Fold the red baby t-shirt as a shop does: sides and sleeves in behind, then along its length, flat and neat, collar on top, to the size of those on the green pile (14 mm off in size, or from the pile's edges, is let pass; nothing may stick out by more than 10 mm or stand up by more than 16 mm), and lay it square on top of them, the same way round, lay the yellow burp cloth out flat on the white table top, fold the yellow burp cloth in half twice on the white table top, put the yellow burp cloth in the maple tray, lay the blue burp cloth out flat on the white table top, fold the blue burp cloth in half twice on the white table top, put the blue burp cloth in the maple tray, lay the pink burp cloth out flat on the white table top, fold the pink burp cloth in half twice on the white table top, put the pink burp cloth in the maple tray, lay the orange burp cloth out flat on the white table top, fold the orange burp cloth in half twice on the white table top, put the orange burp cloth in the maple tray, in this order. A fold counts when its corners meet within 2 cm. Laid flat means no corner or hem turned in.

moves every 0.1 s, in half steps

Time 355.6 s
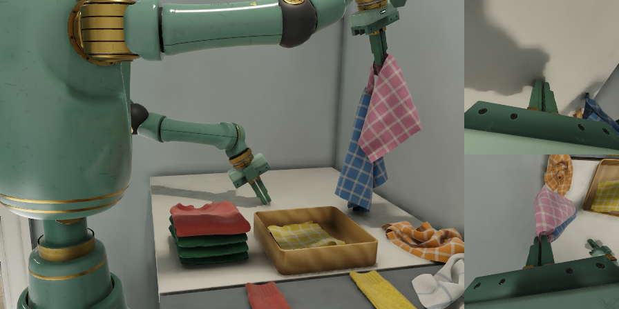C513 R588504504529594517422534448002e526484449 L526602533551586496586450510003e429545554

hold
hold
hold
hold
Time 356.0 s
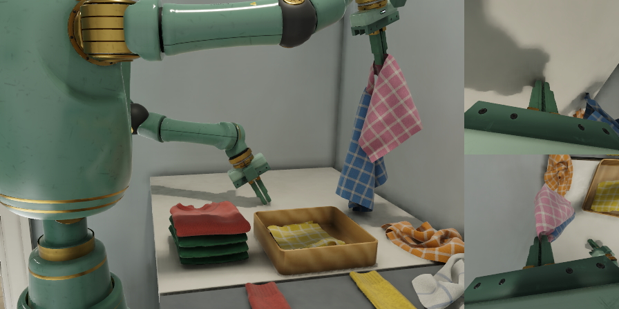C513 R588504504529594517422534448002e526484449 L526602533551586496586450510003e429545554

hold
hold
hold
hold
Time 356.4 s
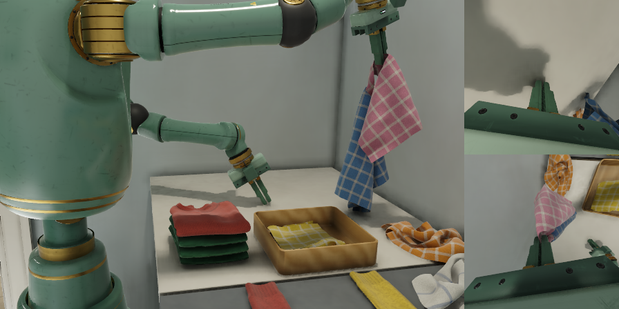C513 R588504504529594517422534448002e526484449 L526602533551586496586450510003e429545554

hold
hold
hold
R489496509 L488488508499498502505
R480492520500498497500 L475474518495498503510
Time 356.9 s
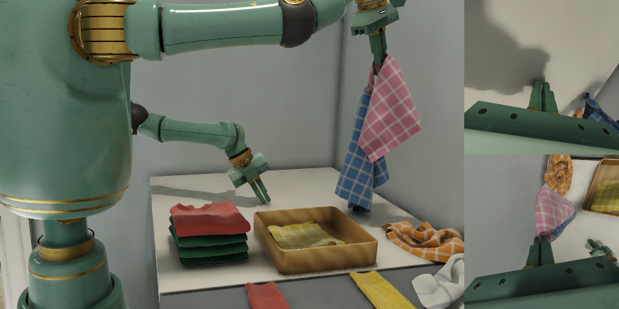C513 R588504505529594517422534448002e526484449 L525601534550586496586450511007e428546555

R474490525500494497500 L465464526492498504500
R470490527 L463462529492496504505
R468490525501494498500 L464458527492496506500
R465488526501494498500 L464458524490496505504
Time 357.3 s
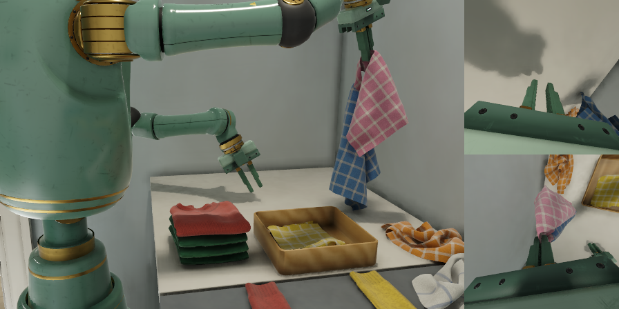C513 R582502510530594518424535445002e526484450 L518594539548587493587453515018e421549562

R461488527500494497500 L466460518486492501500
R456488531500492497500 L469462515482490500500
R454490527501492498500 L470460514477488499500
R454492524501492498500 L471460512474486496506
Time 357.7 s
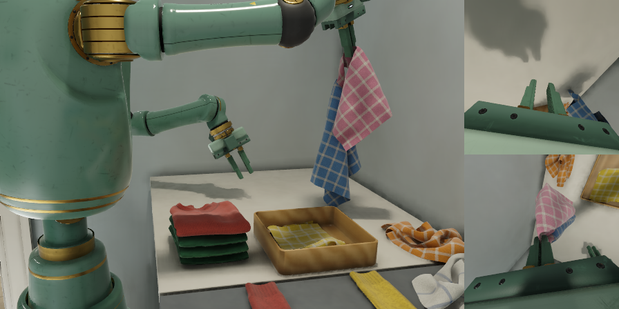C513 R574499516531593520428537441002e526484450 L511585543548586485586456526022e414551567

R453494518500492497500 L471460512473484495500
R452496514500492497500 L470460511473484495500
R450496510503490497500 L473460511473484495500
R449498504501488496500 L475462508473484495507
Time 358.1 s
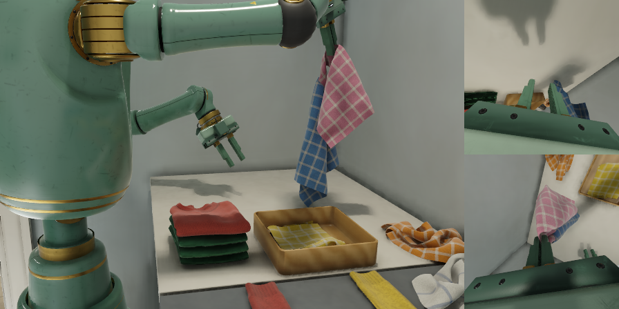C513 R562498521533592523434540437002e526484448 L504575546555579473579462547028e406553571

R449498501500486497500 L477462509473486495500
R448498503500486497500 L477464509473486495500
R445498503500486497500 L479464506474484494500
R445500500501488496500 L482468506474484494506
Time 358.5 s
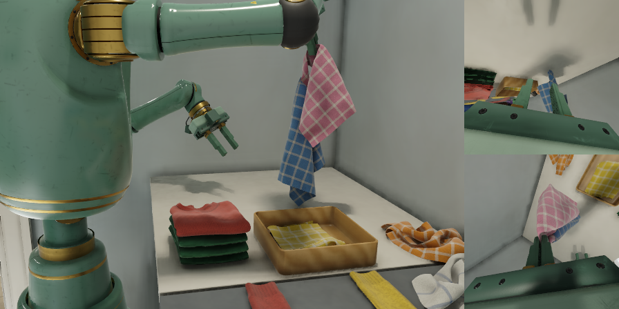C513 R550498521533591526442542430002e526484444 L499567548561571465571470564035e398555574

R446498499501488496500 L482472506473484495500
R446500499500488497500 L483472504474486494500e471512491
R446498496500488497500 L486476504475486495500e475514487
R447498495500488497500 L487478502477486496505
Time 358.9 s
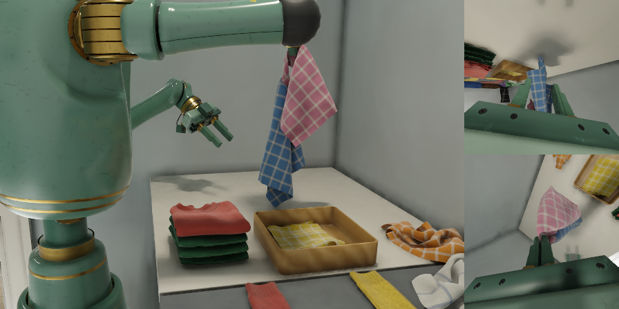C513 R538498521534589530450544426002e526483441 L495561549568560459562482576041e392558572

R448498493500488497500 L490482502478488495500
R451500493500490497500 L492486501478488495500
R455500494500490497500 L493488499480488496500
R458498494501492498500 L497488500483490496504
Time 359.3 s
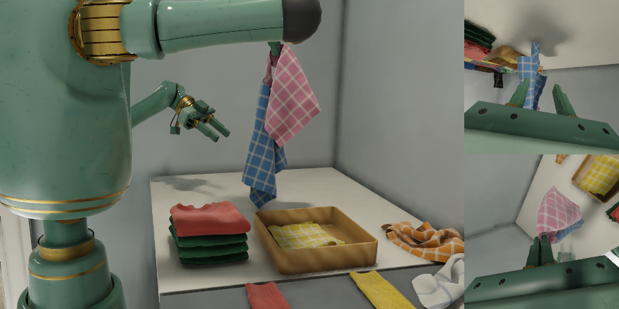C513 R527498520534588533457545422002e526482439 L494558549574551457554493584046e387560570

R464498493501492498500 L500492500485490496500
R470498493 L498494499487492497500
R483498496500496500500 L498496499493496499500
R493498499
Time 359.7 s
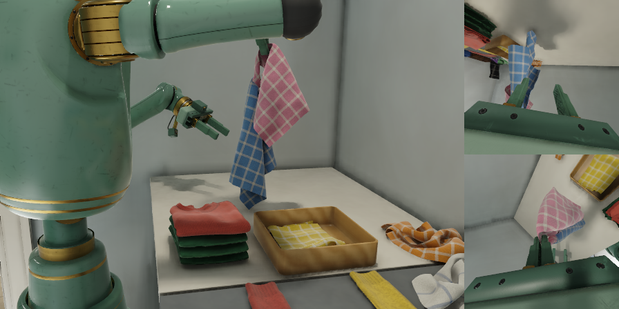C513 R521498518534588535460546421002e526481438 L493556549578546457549500587050e385561567

hold
hold
hold
hold
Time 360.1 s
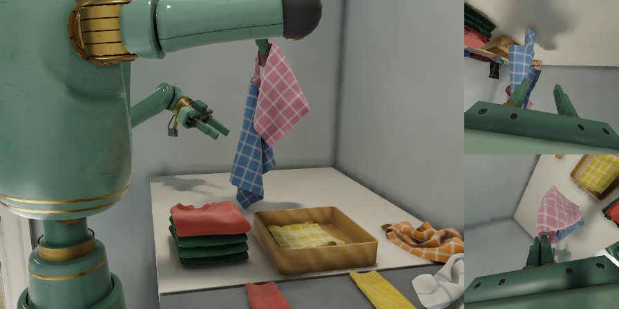C513 R521498519533588535461546420002e526481438 L494557549578546457549500587050e385561567

hold
hold
hold
hold
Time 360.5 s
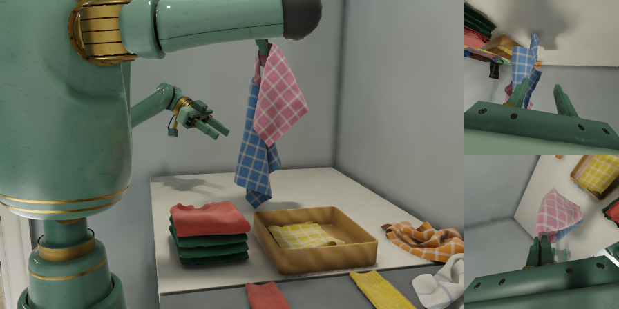C513 R521498519533588535461546420002e526481438 L494557549578546457549500587050e385561567

hold
hold
hold
hold
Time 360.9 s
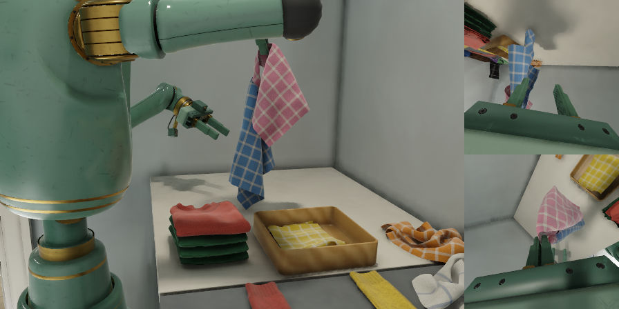C513 R521498519533588535461546420002e526481438 L494557549578546457549500587050e385561567

hold
hold
hold
hold
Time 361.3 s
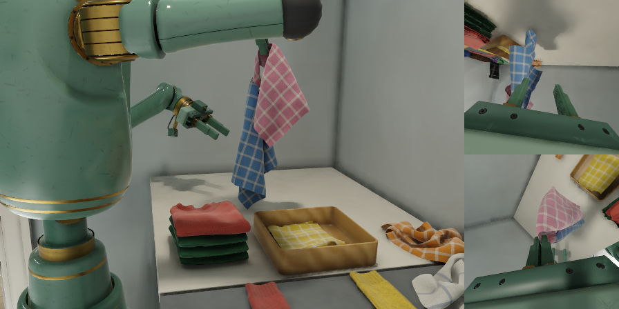C513 R521498519533588535461546420002e526481438 L494557549578546457549500587050e385561567

hold
hold
hold
hold
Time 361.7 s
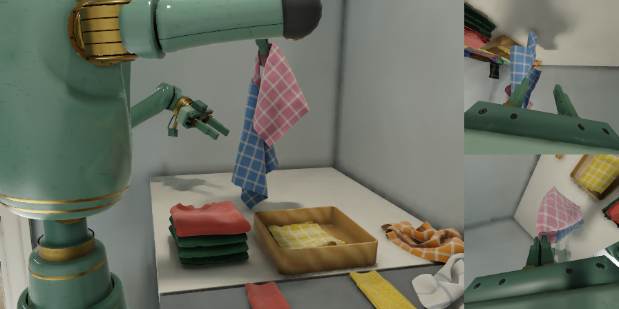C513 R521498519533588535461546420002e526481438 L494557549578546457549500587050e385561567

hold
hold
L517498496498506499500
L535496493498514499495
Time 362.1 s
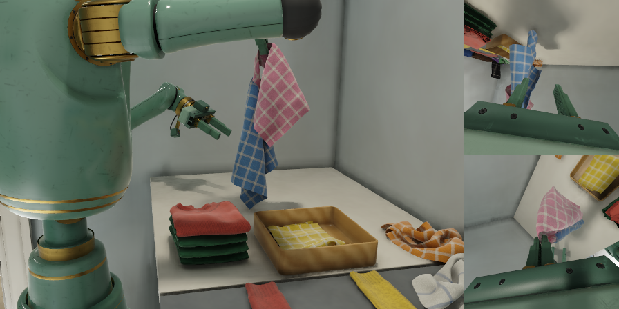C513 R521498519533588535461546420002e526481438 L495556549577545455550500586050e387561568

L546498489500518500500
L550498484500520500500e563480506
L552496479500522500505e570478501
L553496471500524500500
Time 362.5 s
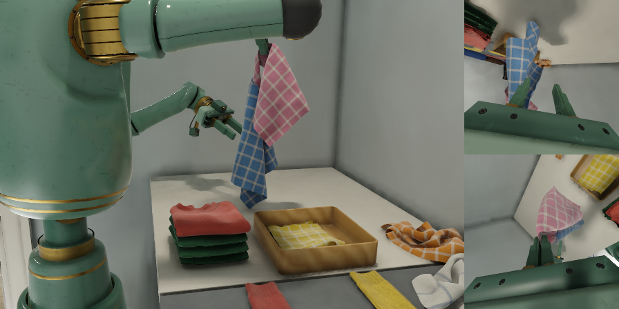C513 R521498519533588535461546420002e526480438 L508556545568545442565500576045e401556570

L553498469500526500500
L551502465501524498493
L544510461501514498500
L536518457500506500500
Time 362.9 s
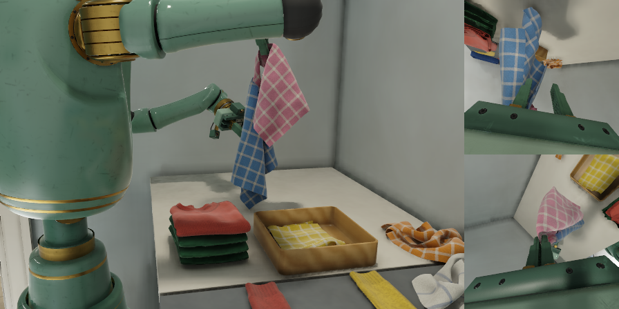C513 R521498519533588535461546420002e526480438 L518558536558545432576500565038e415550568

L532524459
L529528462
L526526467
L520518473
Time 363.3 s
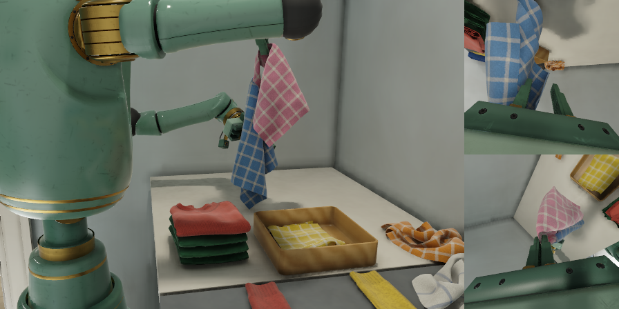C513 R521498519533588535461546420002e526480438 L525563528558545432576500565038e421549561

L513508485
hold
hold
hold
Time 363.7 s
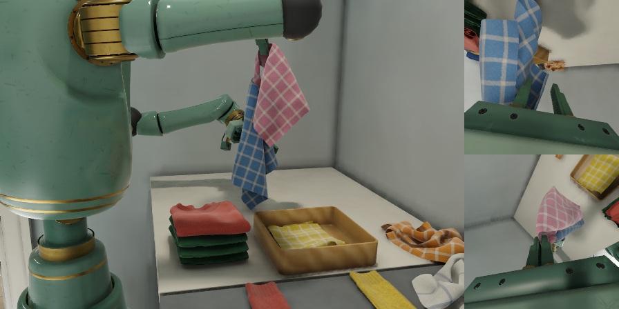C513 R521498519533588535461546420002e526481438 L526564527558545432576500565038e422549560

hold
hold
hold
hold
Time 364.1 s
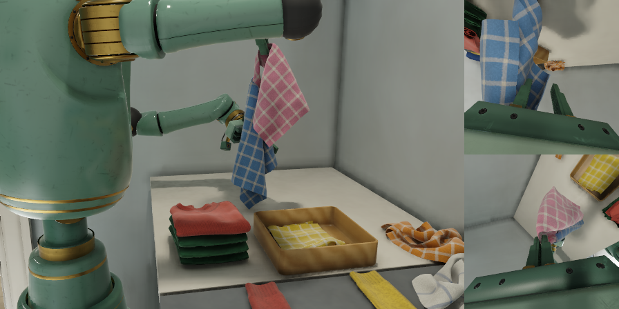C513 R521498519533588535461546420002e526481438 L526564527558545432576500565038e422549560

hold
L498500499500500500488
hold
hold
hold
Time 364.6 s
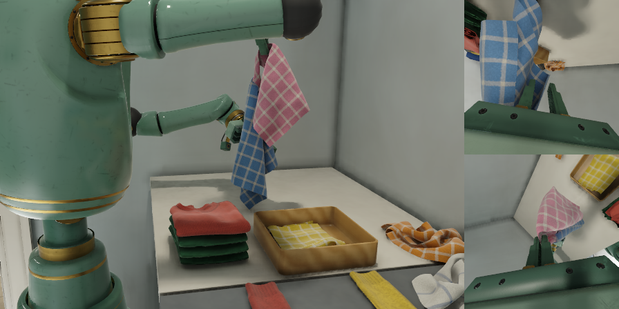C513 R521498519533588535461546420002e526481438 L526564527558545432576500565026e422549560

L500498500500500500490
hold
hold
L498500499500500500493
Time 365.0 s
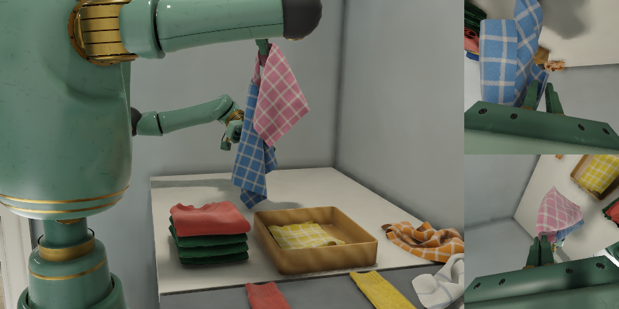C513 R521498519533588535461546420002e526481438 L526564527558545432576500565016e422549560

hold
L498498499500500500492
hold
hold
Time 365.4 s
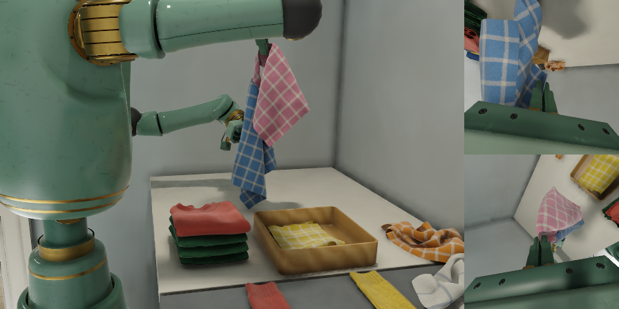C513 R521498519533588535461546420002e526481438 L526564527558545432576500565002e422549560

hold
hold
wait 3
R504508498502498504500 L484502510500496500500
R508516496502498510500e502530491 L470504520500492500500
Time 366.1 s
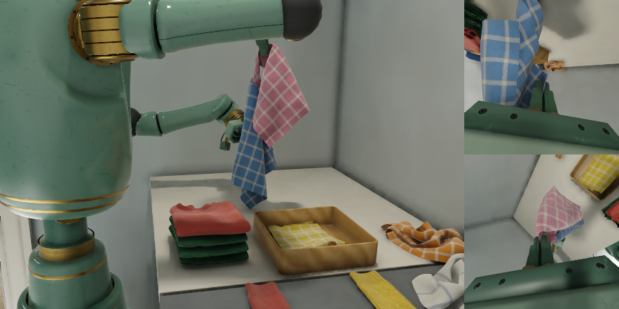C513 R522499518532588535461546420002e526482438 L525564528559545433575500566002e421550560

R514522496504496514500 L460506526500490500500
R517526496504496517500 L456506531500486500500e445532506
R518530494506496518500 L450506534500484500500e439532504
R518528494506496518500 L448506537500486500500e437526507
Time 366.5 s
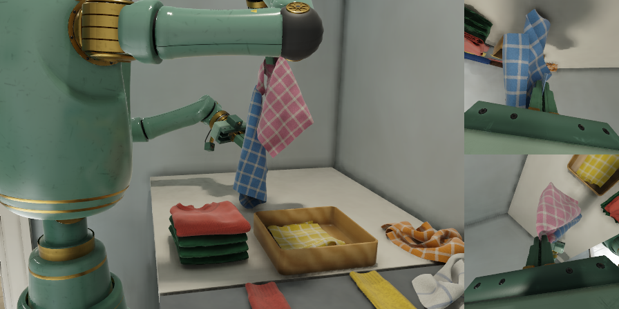C513 R525505517519590539457544421002e526491434 L515566535566545440568500574002e408556562

R517526496506496518500 L451506537500486500500
R517526496504496517500 L455508535500486500500
R514524496503496515500 L459506530500488500500
R510520498502496513500 L466504521500490500500
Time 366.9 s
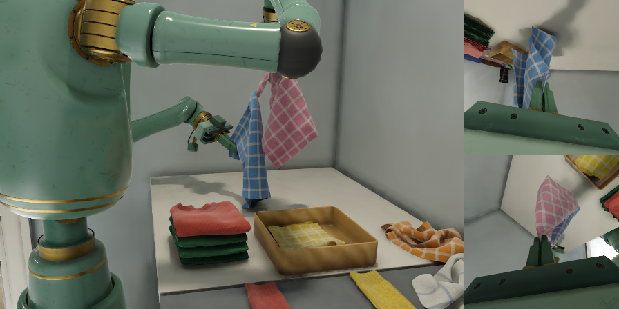C513 R529511517506590542454540421002e526497431 L505567542571545447560500580002e396560564

R505510497 L481502510
R501502498502500501500
hold
L500500500
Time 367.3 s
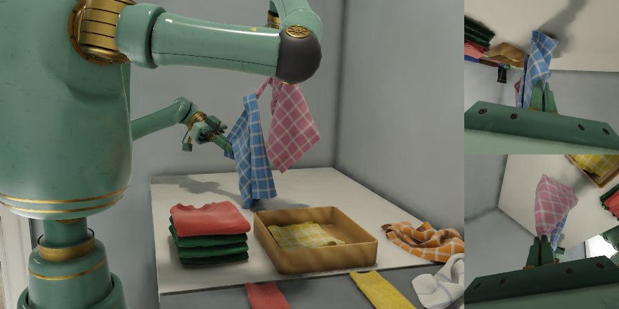C513 R530512517503590543454540421002e525499430 L502567544572546448558500581002e393561564

hold
hold
hold
R500496497
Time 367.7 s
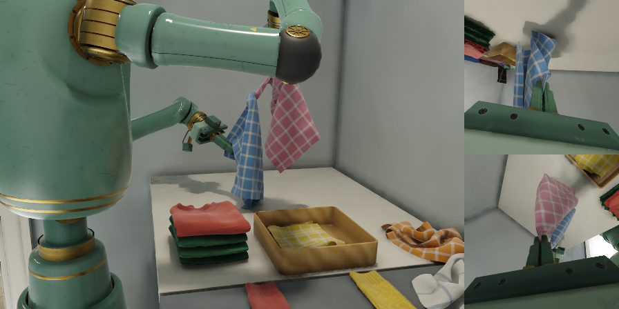C513 R530512517503590543454540421002e525499430 L503567544572546448558500581002e393561564

R504492495
R505490494
R505490494
R505488494
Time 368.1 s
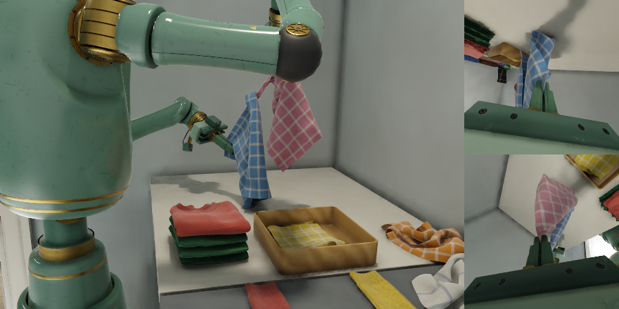C513 R531511516503590543454540421002e525498430 L503567544572546448558500581002e393561564

R505488494
R505488494
R505488494
R504488493 L497502500500498500500
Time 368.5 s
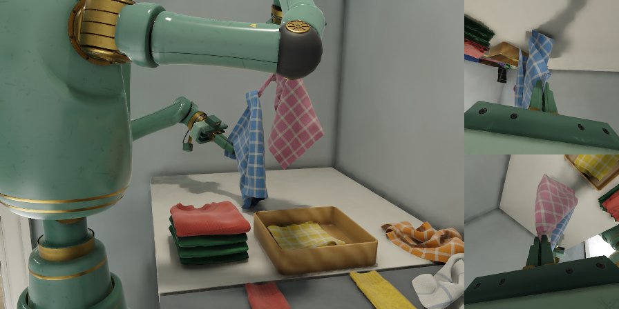C513 R532509515503590543454540421002e525497429 L503567544573545448558500581002e393561564

R504486493
R506484492
R508484494
R508484494 L496506505
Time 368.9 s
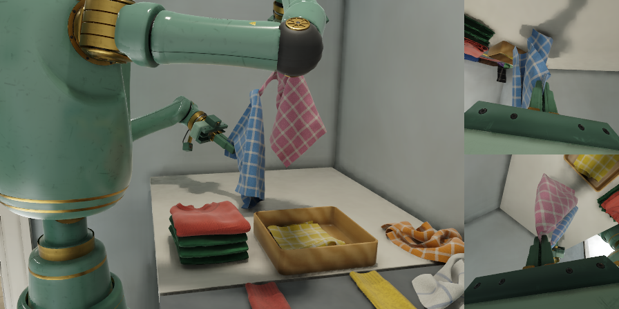C513 R532508514503590543454540421002e525496429 L503567543573545449558500582002e393561564

R506482492
R505482491
R508480491
R509480489
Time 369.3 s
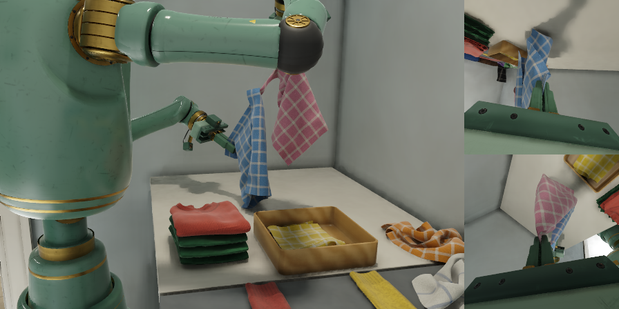C513 R533506513503590543454539420002e526495429 L503566543573545449558500582002e394561564

R509478489
R509478489
R510478488
R512476489
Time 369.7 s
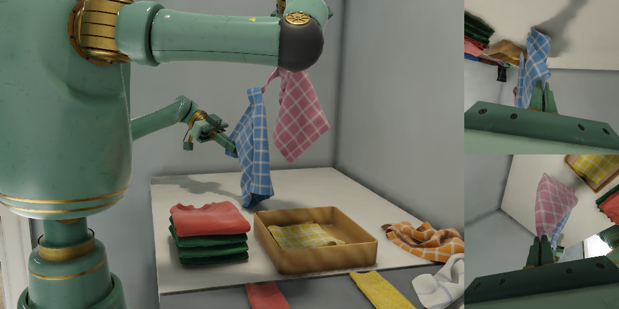C513 R534505512502590543454539420003e526494428 L503566543573545448558500582002e394561564

R512474489
R512474486 L491514508502500501500
R512474486
R513472488
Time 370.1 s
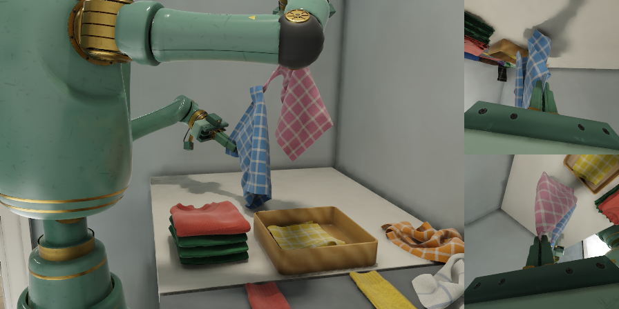C513 R535503511502590543454539420003e526493428 L504565542573544448558500582002e394561564

R514472486 L491518511
R514470483
R514470483
R498498499500500500500 L498498499500500500500
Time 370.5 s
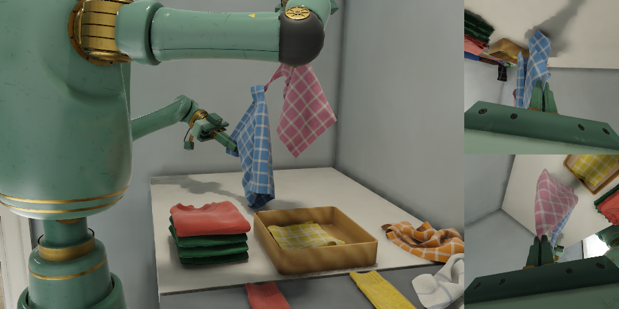C513 R536502510502590543454539420002e526492427 L504565542573544448558500581002e394561564

R496502502501502498500
L495508506
hold
R504490495
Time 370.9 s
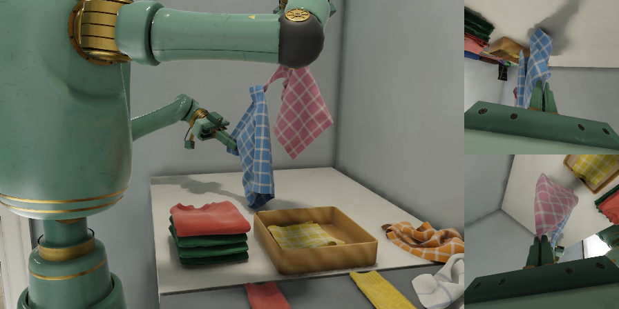C513 R535503511502590543454539420002e525493428 L504564542573543448558500581002e395560564

hold
hold
hold
hold
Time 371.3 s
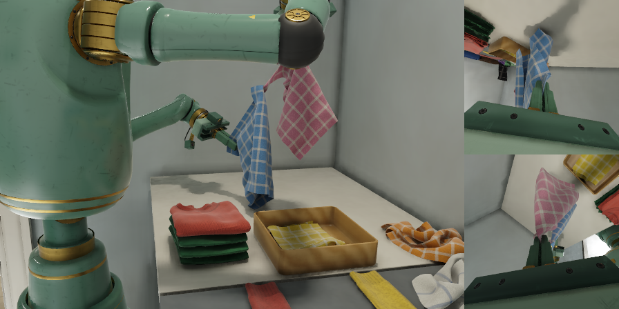C513 R535503511502590543454539420002e526493428 L504564542573543448558500581002e395560564

hold
hold
hold
hold
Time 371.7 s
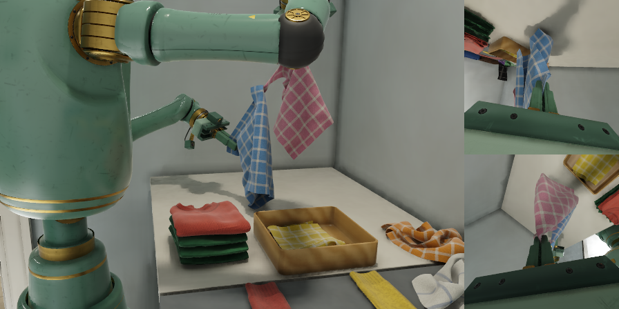C513 R535503511502590543454539420002e526493428 L504564542573543448558500581002e395560564

hold
hold
hold
hold
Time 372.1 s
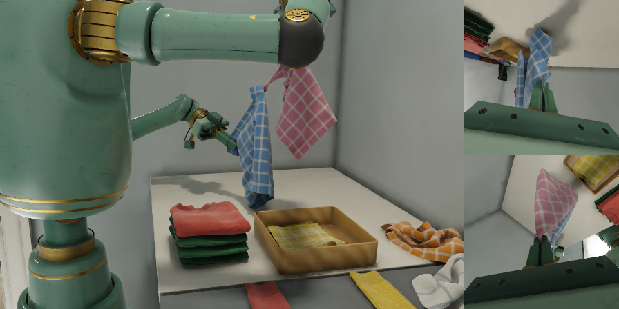C513 R535503511502590543454539420002e526493428 L504564542573543448558500581002e395560564

hold
hold
hold
hold
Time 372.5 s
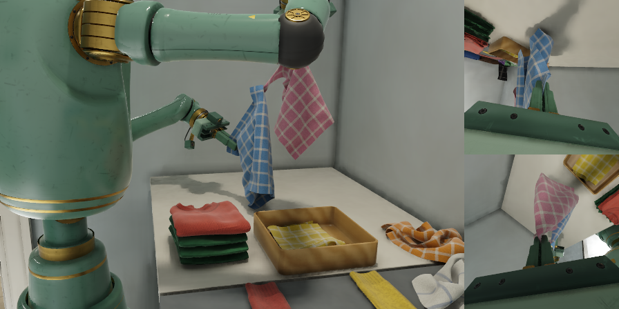C513 R535503511502590543454539420002e526493428 L504564542573543448558500581002e395560564

hold
hold
hold
hold
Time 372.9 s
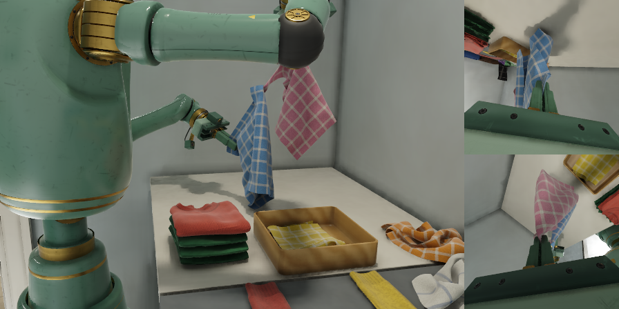C513 R535503511502590543454539420002e526493428 L504564542573543448558500581002e395560564

hold
hold
hold
hold
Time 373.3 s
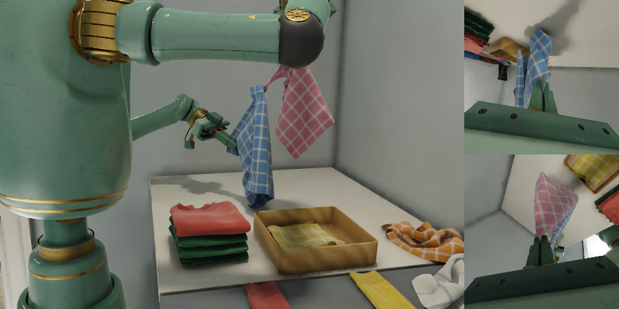C513 R535503511502590543454539420002e526493428 L504564542573543448558500581002e395560564

hold
hold
hold
hold
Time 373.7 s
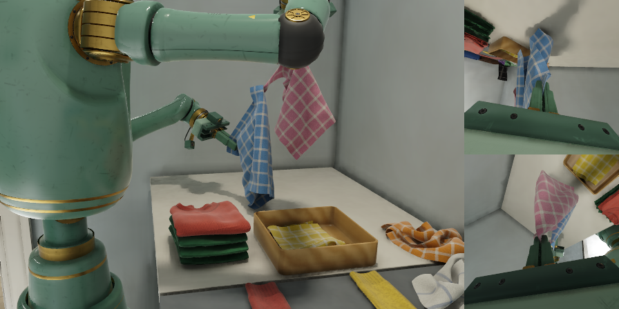C513 R535503511502590543454539420002e526493428 L504564542573543448558500581002e395560564

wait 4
R504488495
R505486494501502498500
R506486492
R506486492
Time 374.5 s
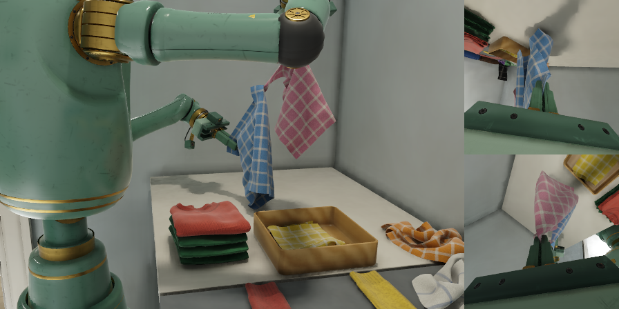C513 R536502511502590543454539420002e525492427 L504564542573543448558500581002e395560564

R506484492
R506484492
R506482492
R508482491
